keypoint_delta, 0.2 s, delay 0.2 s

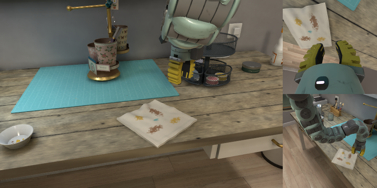R 118 257 598, 0 100 1, 70 0 71, 32. Camera 385, -1 46 89, 100 1 0

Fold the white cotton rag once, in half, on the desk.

R501533500502500503496500497
